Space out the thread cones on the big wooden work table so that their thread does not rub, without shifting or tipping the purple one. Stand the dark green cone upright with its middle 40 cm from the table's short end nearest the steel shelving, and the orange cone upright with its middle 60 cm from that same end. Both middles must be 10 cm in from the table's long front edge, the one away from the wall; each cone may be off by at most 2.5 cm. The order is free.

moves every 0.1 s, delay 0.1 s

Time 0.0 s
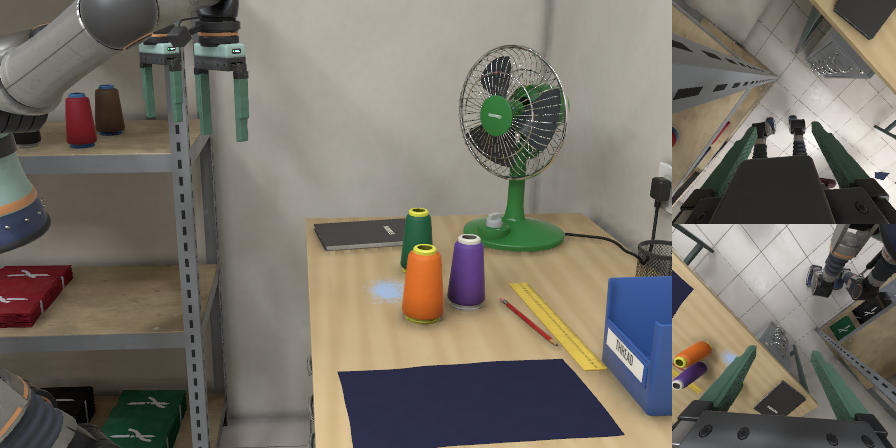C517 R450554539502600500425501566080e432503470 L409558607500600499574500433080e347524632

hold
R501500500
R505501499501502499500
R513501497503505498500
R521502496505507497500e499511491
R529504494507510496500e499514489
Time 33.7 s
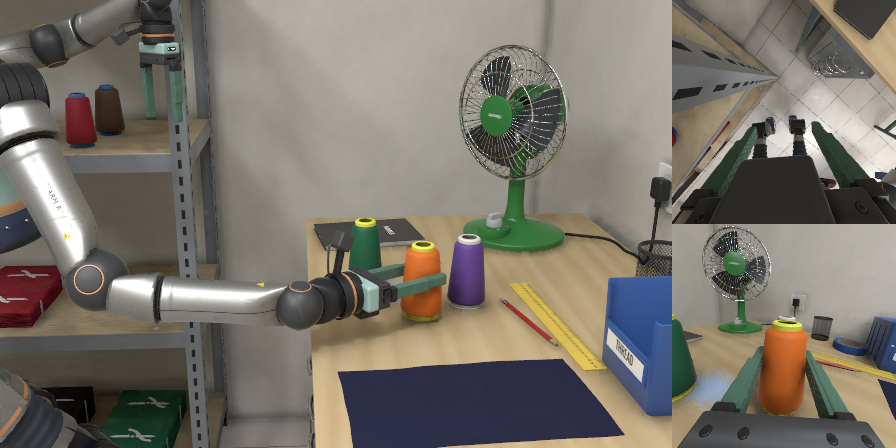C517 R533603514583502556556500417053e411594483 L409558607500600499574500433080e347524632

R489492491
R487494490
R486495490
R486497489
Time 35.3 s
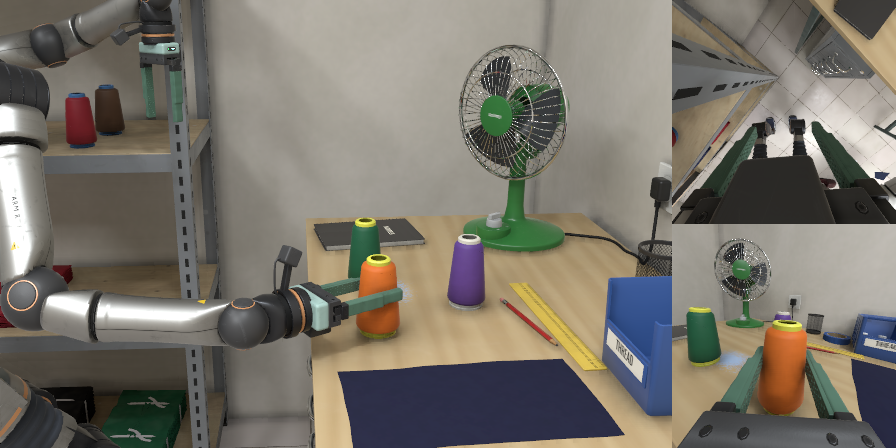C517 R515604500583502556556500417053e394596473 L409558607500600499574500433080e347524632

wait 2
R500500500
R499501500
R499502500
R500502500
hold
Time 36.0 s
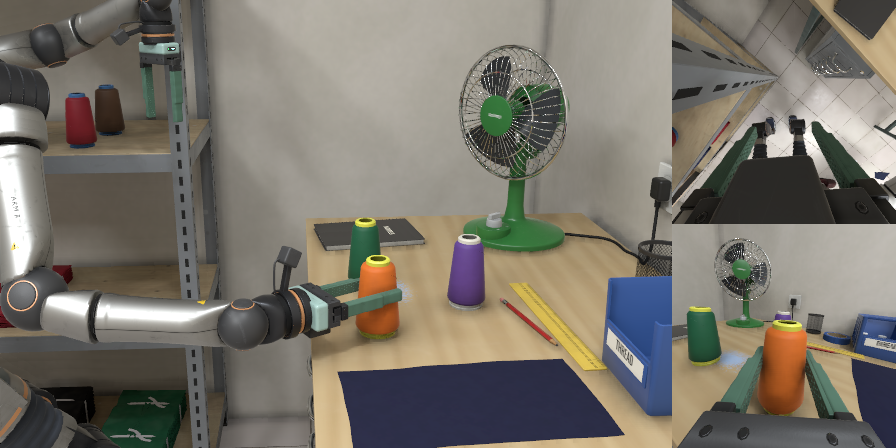C517 R515604500583502556556500417053e394597473 L409558607500600499574500433080e347524632

R500501500
hold
R500501500
hold
hold
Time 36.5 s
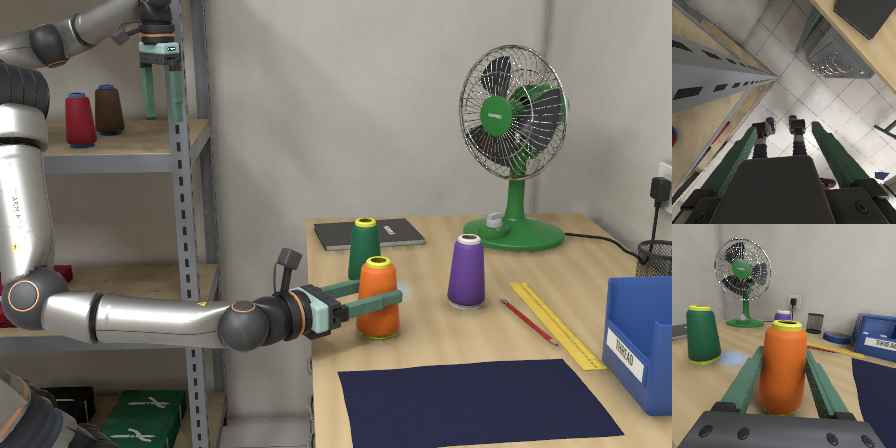C517 R515605500583502556556500417053e394597474 L409558607500600499574499433080e347524632

R500502500
R500500500
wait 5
R500500500500500500527
hold
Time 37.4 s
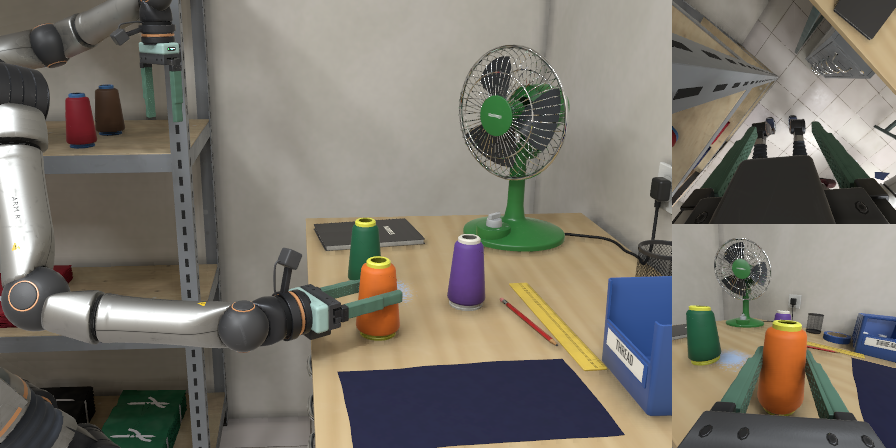C517 R515605500583502556556500417053e394597474 L409558607500600499574499433080e347524632

hold
hold
hold
hold
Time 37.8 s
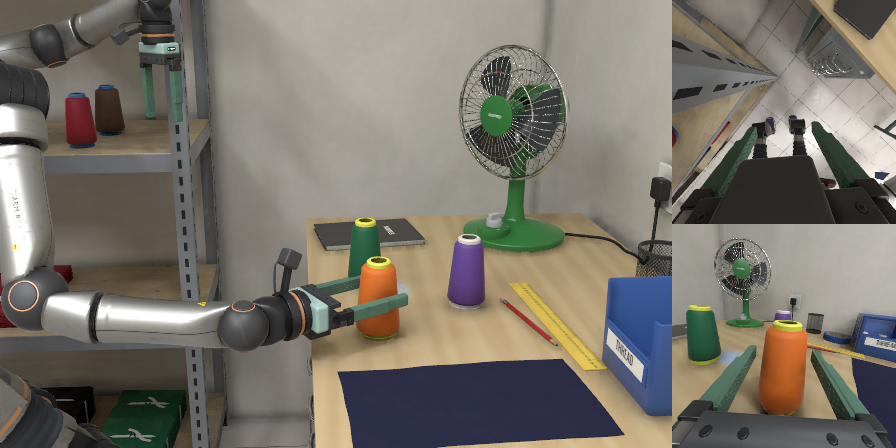C517 R515605500583502556556500417080e394597474 L409558607500600499574499433080e347524632

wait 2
R496500498
R492499496
R489498493
R486497490
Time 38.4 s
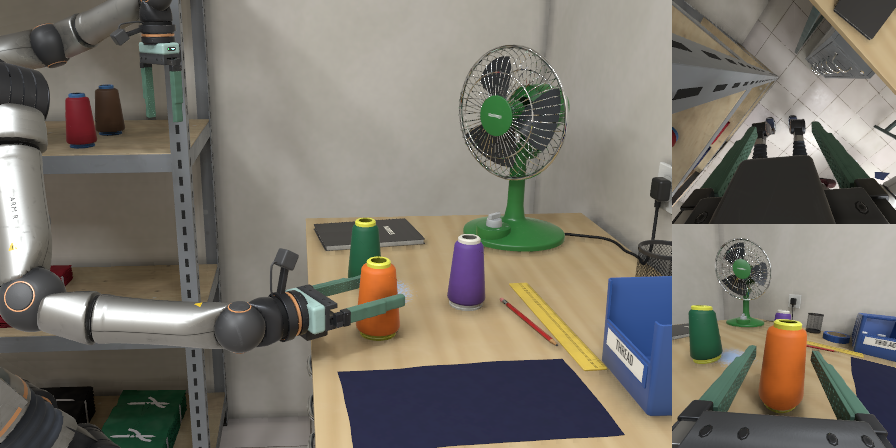C517 R513605500583502556556500417080e392597473 L409558607500600499574500433080e347524632

R483495488
R481493487
R480492487
R479490486
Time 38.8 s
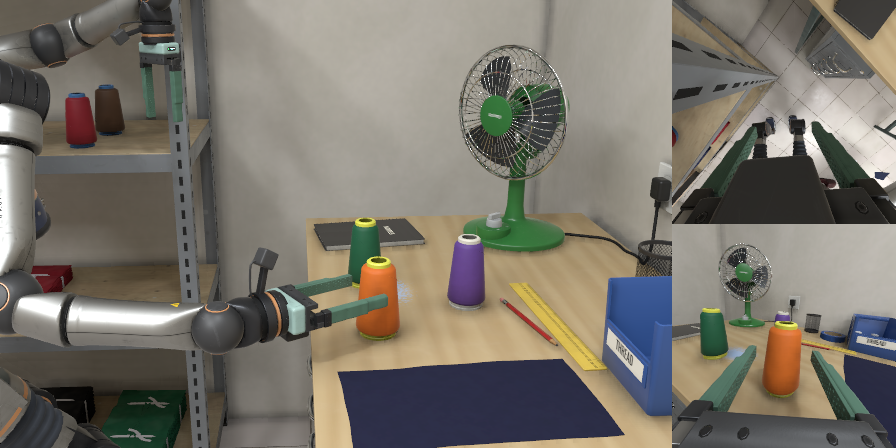C517 R505602494583502555555500417080e383596468 L409558607500600499574500433080e347524632

R479489487
R480488488
R482488489
R483488489
